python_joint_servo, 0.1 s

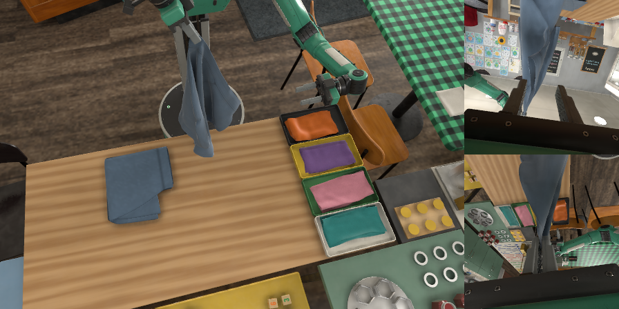R joints 143 35 -114 101 138 -65 -33, 531 -68 680, 17 43 -89, -99 5 -16, 3. L joints 22 32 3 87 117 -96 -70, 568 289 352, -1 -100 -9, 100 -1 0, 45. Torso joints 812. Base. Camera 1132 -151 1293, -39 13 -91, 26 97 3
right.servo_j([2.495, 0.606, -1.990, 1.761, 2.407, -1.141, -0.571])
right.gripper.move(0.003)
left.servo_j([0.378, 0.551, 0.044, 1.511, 2.039, -1.680, -1.227])
left.gripper.move(0.045)
torso.move(0.812)
base.move(0.000, 0.000, 0.000)

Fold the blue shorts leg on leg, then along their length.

right.servo_j([2.496, 0.607, -1.989, 1.761, 2.407, -1.141, -0.572])
right.gripper.move(0.001)
